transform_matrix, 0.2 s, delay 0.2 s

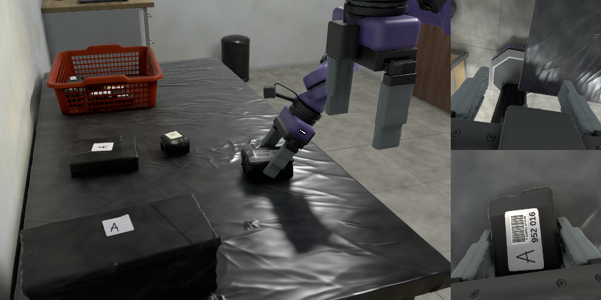R 435 -405 28, 56 -9 -82, -16 -99 0, 79. L 488 -7 292, 0 0 -100, 0 -100 0, 94. Camera 788 421 501, -27 -85 -44, -95 30 -1
right matrix: 0.811 -0.161 0.562 0.435 -0.133 -0.987 -0.092 -0.405 0.569 0.000 -0.822 0.028; gripper: 0.079
left matrix: 1.000 0.000 0.000 0.488 0.000 -1.000 0.000 -0.007 0.000 0.000 -1.000 0.292; gripper: 0.094

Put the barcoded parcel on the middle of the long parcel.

right matrix: 0.813 -0.144 0.564 0.466 -0.119 -0.990 -0.082 -0.380 0.570 0.000 -0.822 0.091; gripper: 0.069
left matrix: 1.000 0.000 0.001 0.488 0.000 -1.000 0.000 -0.007 0.001 0.000 -1.000 0.292
